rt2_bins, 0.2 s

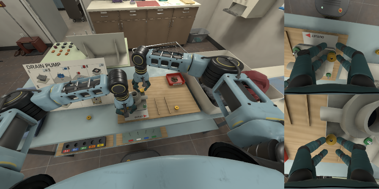R 505 -63 118, 0 0 -100, -11 99 0, 23, tips 19 -20 131, 19 19 131, -19 19 131, -19 -19 131. L 363 36 119, 0 -1 -100, -12 99 -1, 20, tips 19 18 131, 19 -19 131, -19 -19 131, -19 20 132. Base. Head -9 54. Camera 126 -11 582, 57 -9 -82, -15 -99 0

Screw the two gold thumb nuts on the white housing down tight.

0 128 128 128 128 128 128 237 128 128 127 128 125 126 128 126 126 128 130 126 128 129 128 128 128 128 234 128 128 128 128 129 128 128 124 128 128 134 128 128 128 128 128 128
